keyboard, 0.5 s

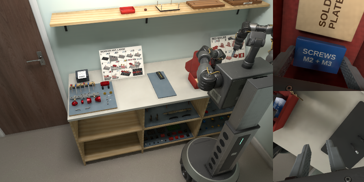R 907 989 1631, -9 100 -3, 48 7 88, 30. L 724 1207 1539, 0 100 1, -22 -1 98, 84. Base. Camera 2037, 0 66 75, 100 0 0

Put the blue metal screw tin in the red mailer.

L> a1 f9 x16
